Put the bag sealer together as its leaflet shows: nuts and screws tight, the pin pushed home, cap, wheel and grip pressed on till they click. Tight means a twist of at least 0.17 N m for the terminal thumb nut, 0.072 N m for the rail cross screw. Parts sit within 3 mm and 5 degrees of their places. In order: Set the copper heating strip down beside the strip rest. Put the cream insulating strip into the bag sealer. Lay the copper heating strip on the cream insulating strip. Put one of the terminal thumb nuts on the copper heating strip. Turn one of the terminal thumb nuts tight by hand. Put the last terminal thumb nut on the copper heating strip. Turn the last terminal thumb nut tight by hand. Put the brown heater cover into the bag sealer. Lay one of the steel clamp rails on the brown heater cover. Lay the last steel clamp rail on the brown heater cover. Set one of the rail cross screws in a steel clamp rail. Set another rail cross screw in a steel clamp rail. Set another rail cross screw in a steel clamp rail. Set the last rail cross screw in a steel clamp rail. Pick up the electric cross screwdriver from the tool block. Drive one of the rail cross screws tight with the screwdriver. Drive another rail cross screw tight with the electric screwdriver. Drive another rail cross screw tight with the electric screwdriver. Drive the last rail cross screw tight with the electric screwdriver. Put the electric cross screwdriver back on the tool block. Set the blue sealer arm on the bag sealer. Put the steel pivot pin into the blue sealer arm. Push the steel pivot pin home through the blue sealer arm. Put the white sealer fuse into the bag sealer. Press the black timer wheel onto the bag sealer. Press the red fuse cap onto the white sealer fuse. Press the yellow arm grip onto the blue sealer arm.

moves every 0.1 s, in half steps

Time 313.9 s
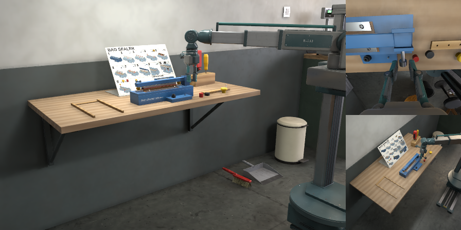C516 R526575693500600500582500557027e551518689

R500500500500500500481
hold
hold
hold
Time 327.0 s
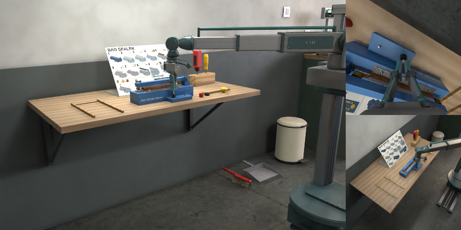C516 R501582674500600500457500410005e526525672

hold
hold
hold
hold
R500506500
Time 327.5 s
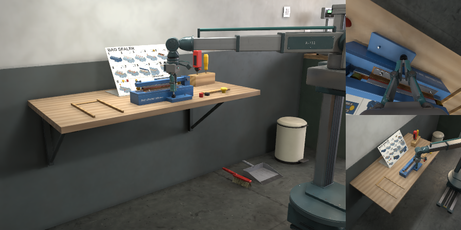C516 R501583674500600500457500410005e526525672

R499512498
R499516498
R499516498
R500512500
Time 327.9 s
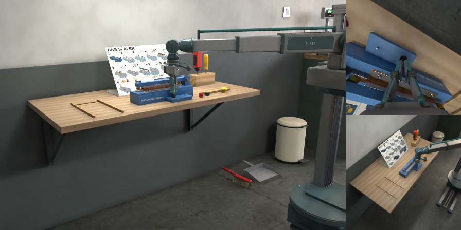C516 R501586674500600500457500410005e526527672

R500510500
hold
hold
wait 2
R500502500500500500514
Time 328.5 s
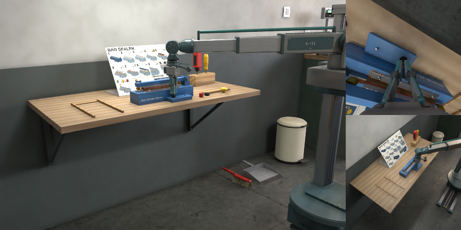C516 R501586674500600500457500410005e526528672

R500502500500500500510
hold
hold
hold
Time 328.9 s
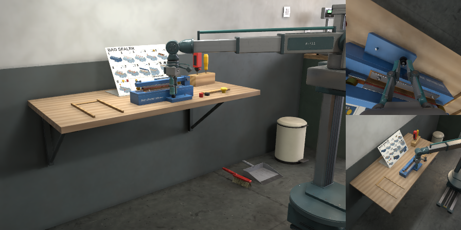C516 R501587674500600500457500410016e526528672

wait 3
R500472500
R507448502500502500526
R541438513500506500500
R581448525500514500500
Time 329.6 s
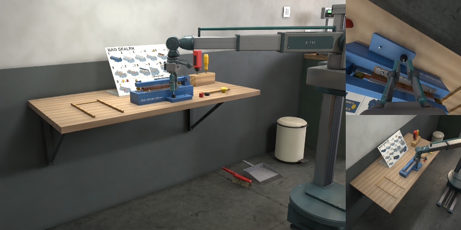C516 R503580674500600500457500410016e527523672

R613468537500520500500
R630486543500524500500
R636500550500526500500
R639510557500530500500
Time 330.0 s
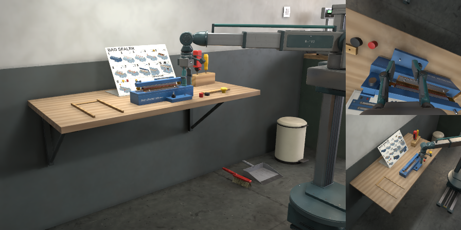C516 R522577681500600500446500416042e547520677

R632516568500534500500
R623524578499538498500
R605532593499542498500
R584540602499542498500
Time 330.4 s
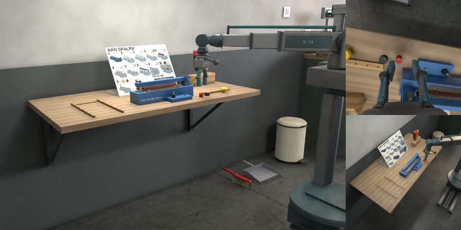C516 R542580692500600500430500428042e566523687

R554544593502538499500
R528546575502528499500
R510538547502518499500
R502528525
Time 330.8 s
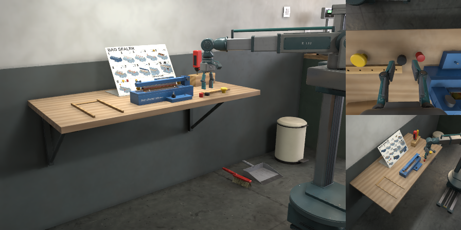C516 R549587705500600500419500442042e573529698

R501516508
hold
hold
R500502500
hold
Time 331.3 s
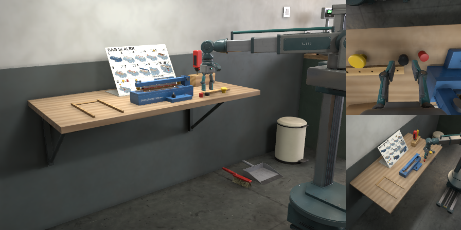C516 R549589706500600500418500443042e573531699

hold
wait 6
R500508500
R500518500
R500528500
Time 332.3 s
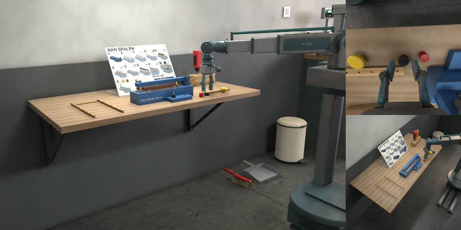C516 R549590706500600500418501443042e573532699

R499530498
R499526498
R499518498
hold
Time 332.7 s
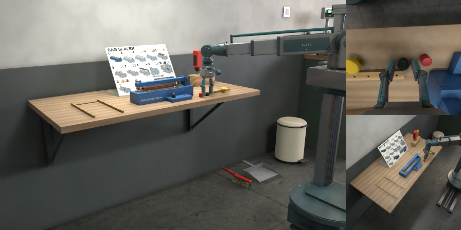C516 R549595706500600500418501443042e573535699

hold
hold
R500500500500500500475
hold
hold
